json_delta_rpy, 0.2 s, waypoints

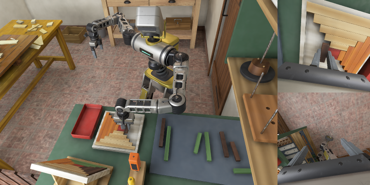R 199 -453 175, 0 0 -100, -87 -50 0, 110. L 476 168 57, 0 0 -100, 57 -82 0, 21. Base. Camera 828 750 1049, -44 -53 -72, -71 70 -8

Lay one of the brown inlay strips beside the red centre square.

{"left": {"position": {"x": 1.9, "y": 0.0, "z": -7.0}, "rotation": {"roll": 0.5, "pitch": -0.5, "yaw": 0.0}, "grip": 0.11}}
